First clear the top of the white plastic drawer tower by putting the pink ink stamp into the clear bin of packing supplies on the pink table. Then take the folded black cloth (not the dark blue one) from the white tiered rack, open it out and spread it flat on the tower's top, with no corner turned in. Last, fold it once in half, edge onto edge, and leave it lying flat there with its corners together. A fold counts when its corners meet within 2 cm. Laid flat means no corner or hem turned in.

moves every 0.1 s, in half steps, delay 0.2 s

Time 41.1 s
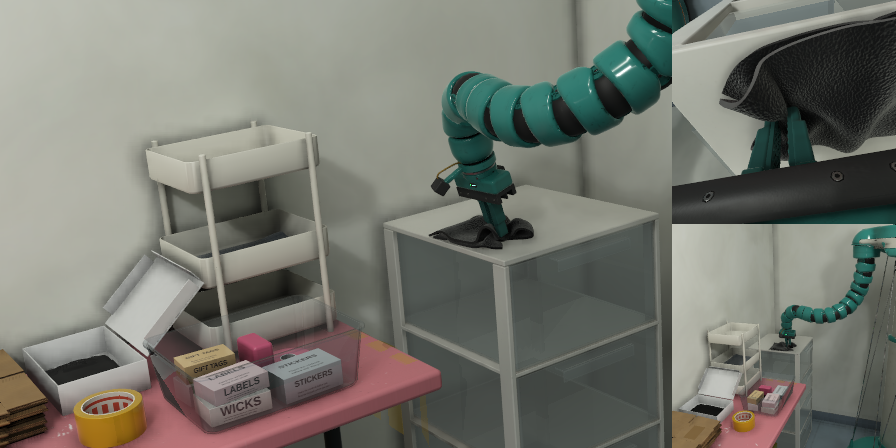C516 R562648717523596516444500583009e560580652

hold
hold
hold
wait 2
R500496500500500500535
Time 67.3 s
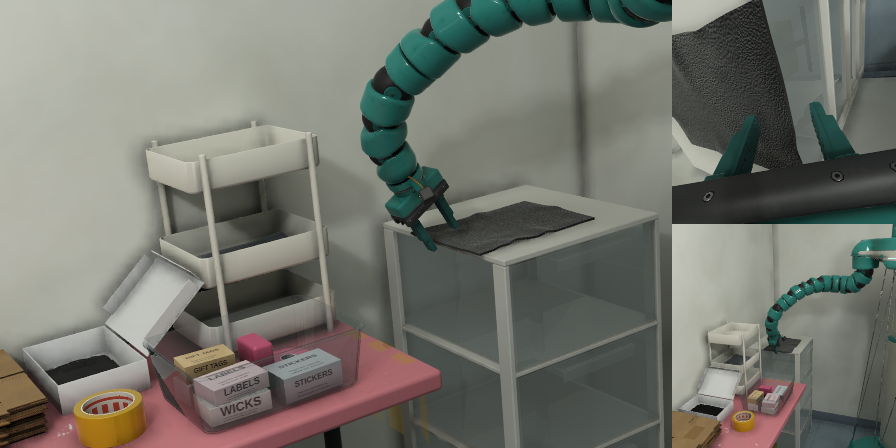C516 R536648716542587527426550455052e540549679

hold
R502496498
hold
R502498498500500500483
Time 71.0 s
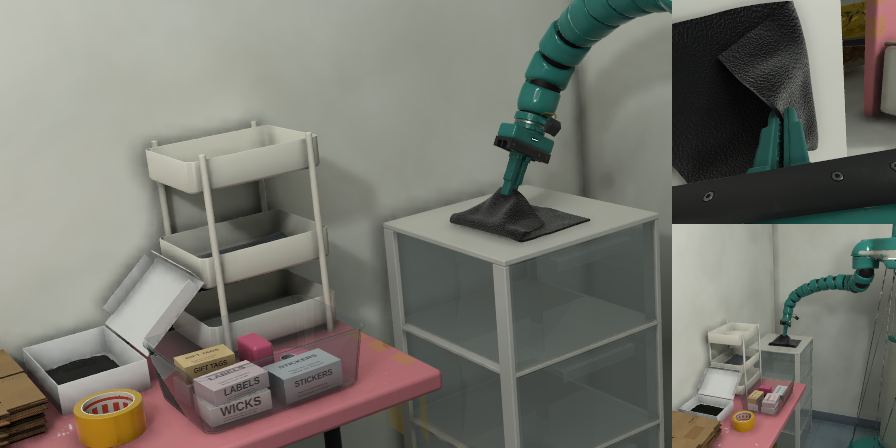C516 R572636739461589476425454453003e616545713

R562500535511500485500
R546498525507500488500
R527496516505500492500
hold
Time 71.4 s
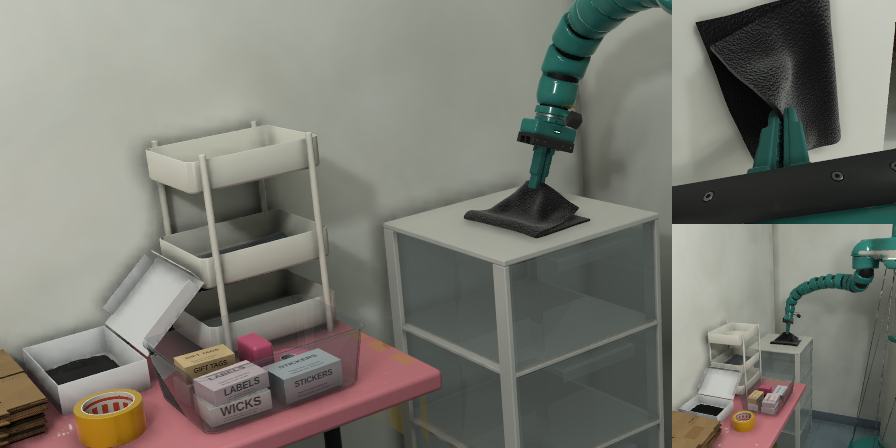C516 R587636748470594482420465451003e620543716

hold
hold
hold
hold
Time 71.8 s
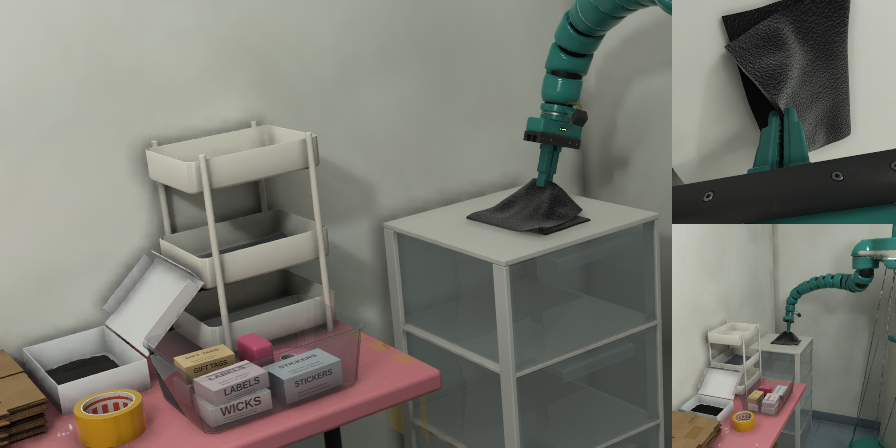C516 R590636750474595484419469450003e620542716

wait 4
R503512508504498494500
R507526519507498490500
R507534515507500490500
R508534501505500490500
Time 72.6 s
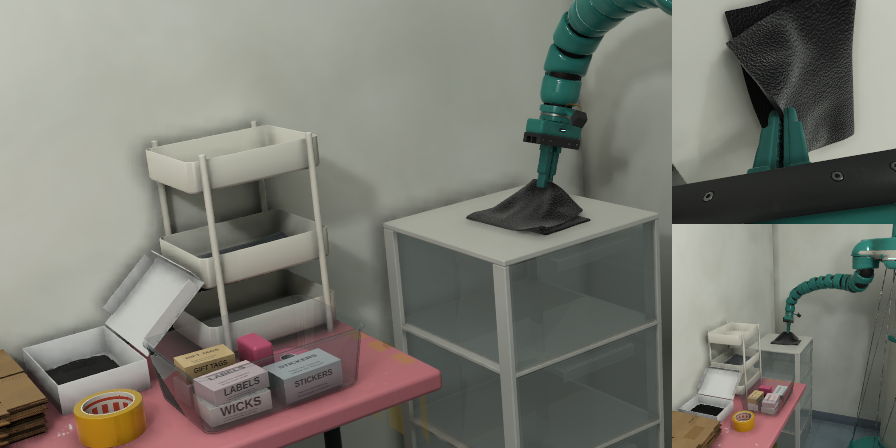C516 R591638753477596486419473448003e618545717

R510530495505500492500
R509526491504500494500
R505516492504500496500
hold
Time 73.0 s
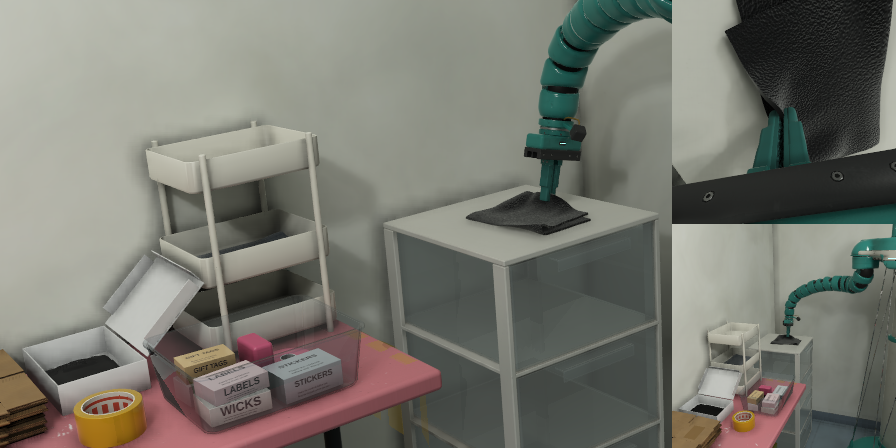C516 R593645753481597488417478448003e616548717

hold
hold
R500498498
R500498494500502500500
R501498488500506500500
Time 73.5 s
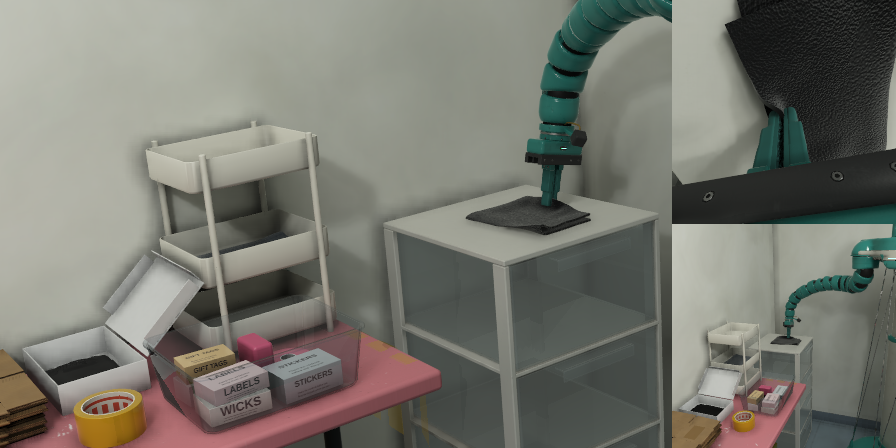C516 R593646753482598489417479448003e616548717

R503496484500508500500
R505498480498508500500
R503498484
R501498492500502500500
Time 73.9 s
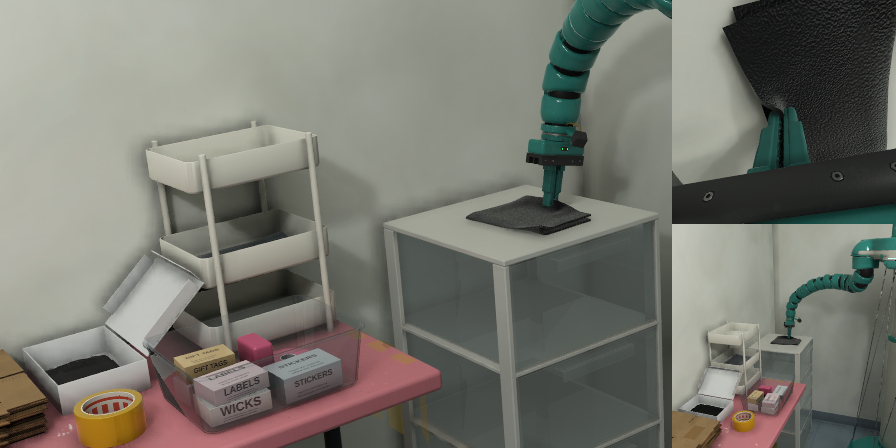C516 R593647751482598490415479451003e616546716

hold
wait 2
R502496498500500500521
hold
hold
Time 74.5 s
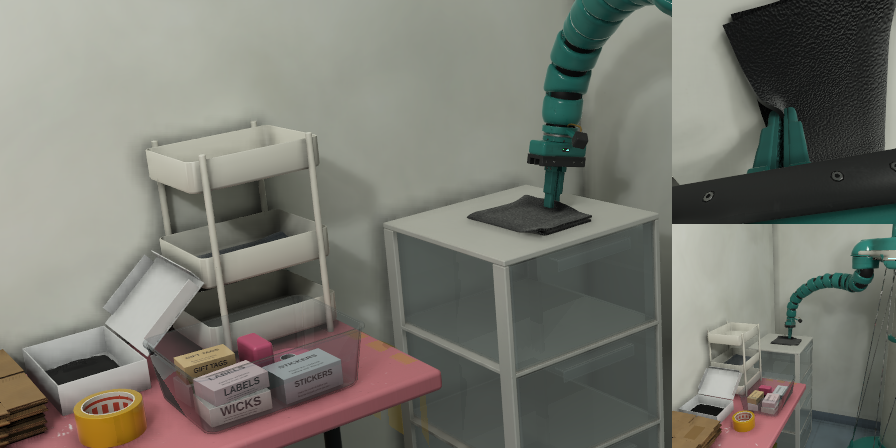C516 R593647749482598490414479453003e616545716

hold
hold
hold
R506490500
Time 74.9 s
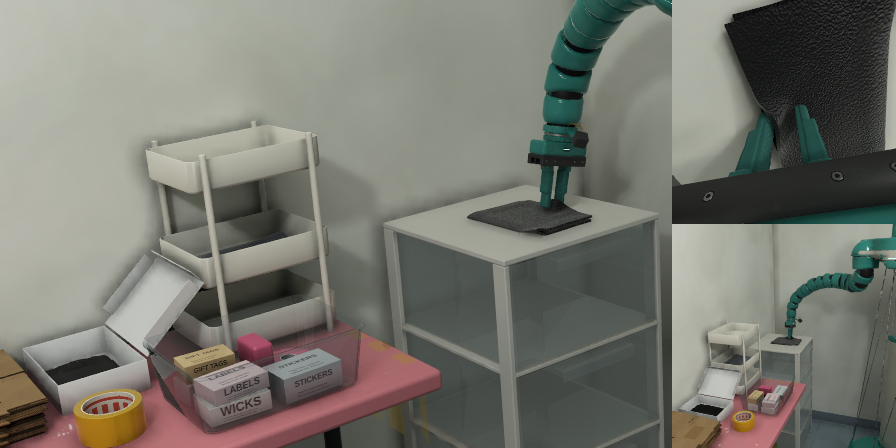C516 R594646750482598489414479453024e616545716

R516478507
R521460510e518480503
R516444507e514466501
R492436495502500494505e486452493
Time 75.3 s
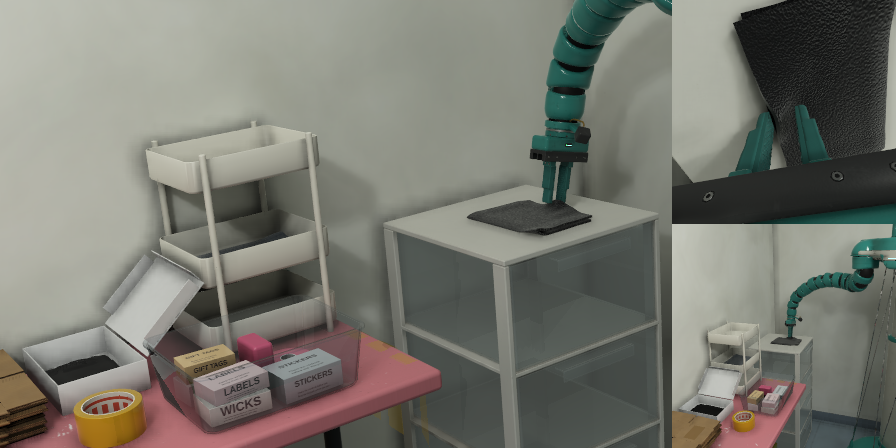C516 R596644751482598490414479453024e617543717

R461438481503498484500e451452480
R438444469504498476511e428464469
R421450460504498472500e413476462
R415452458504498470506e409486461
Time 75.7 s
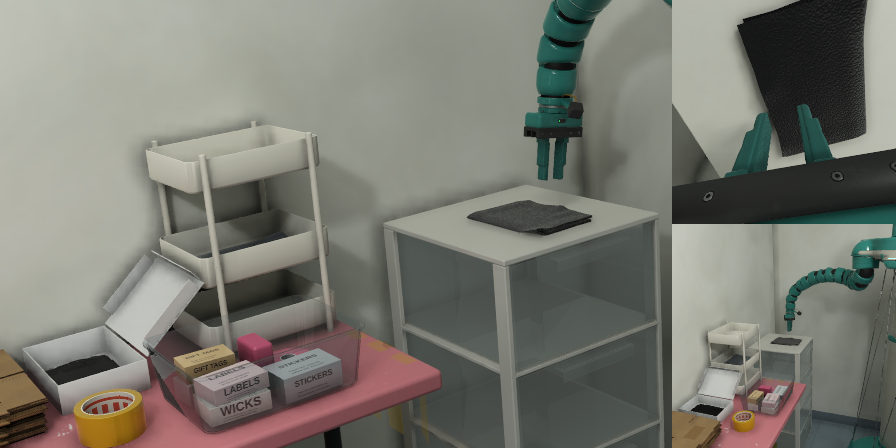C516 R592631750489599492413487452035e614532714

R411452459506498468500e411498459
R411452459506498468506e414516466
R413452462506498470500e412516471
R426458467504500474503e413508482
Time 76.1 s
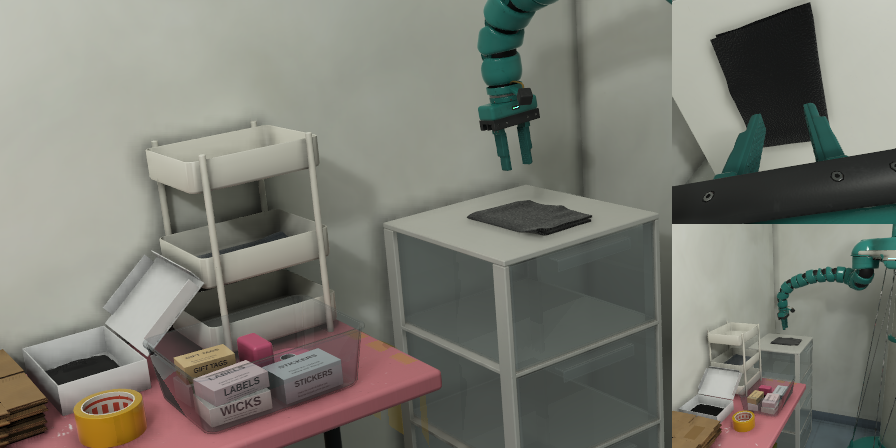C516 R575621741512599496413509451047e595528704

R446468472501500480500e427496489
R465478481501500488500e448498496
R485488491502500494500
hold
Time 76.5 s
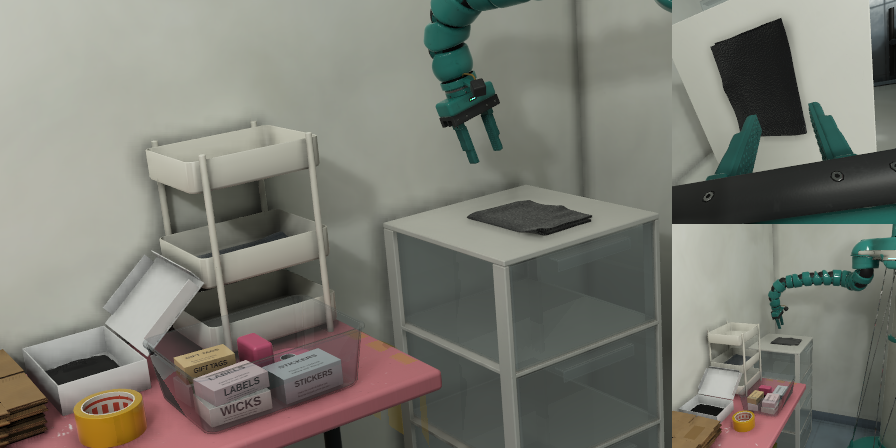C516 R561614735529596500417525451050e578529699

hold
hold
hold
R504490506500500500519
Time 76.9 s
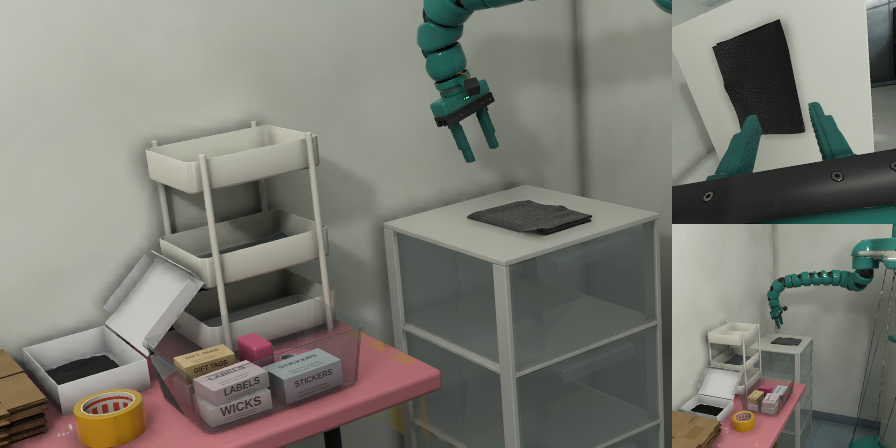C516 R559613735530595500417526451050e575529698

R505482518500500500540
R506476525500500500540
R504476524500500500540
R506478523500500500540
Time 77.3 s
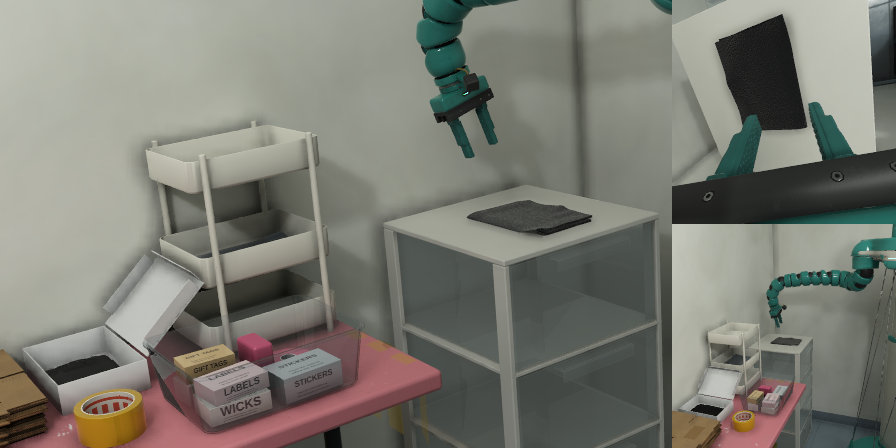C516 R560611738530595500417526451050e575528699

R505482516500498500540
R505488510500500500522
hold
hold
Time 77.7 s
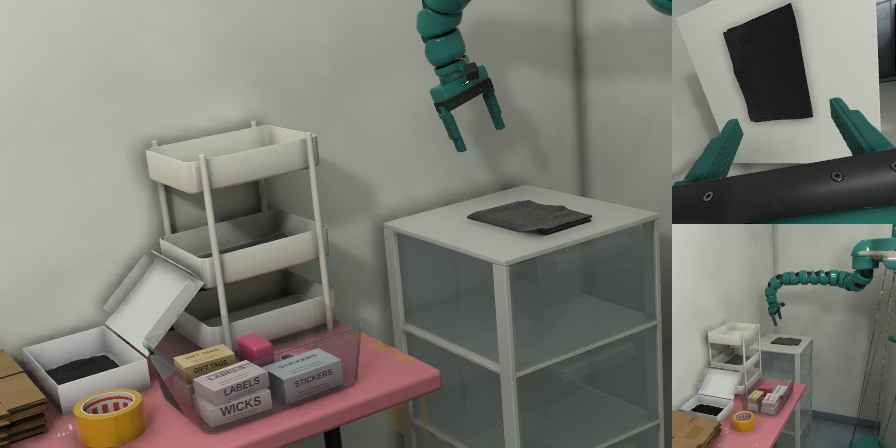C516 R560607743530595500417526450090e575526702

hold
hold
hold
hold
hold
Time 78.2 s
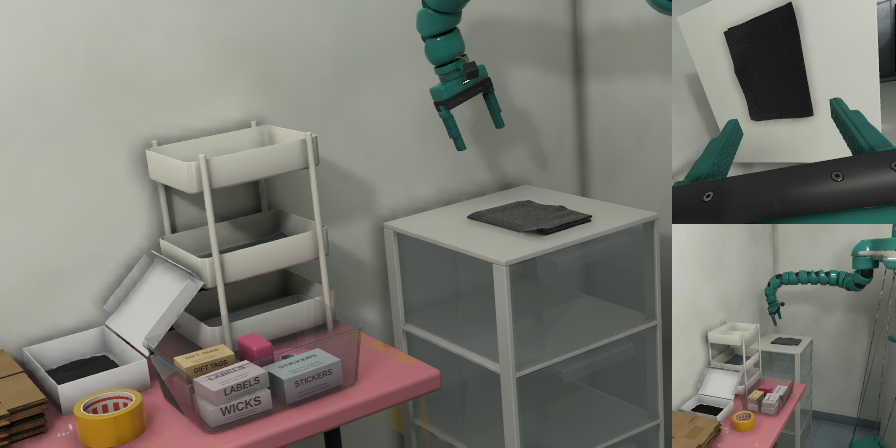C516 R560607743530595500417526451091e575526703

hold
hold
hold
hold
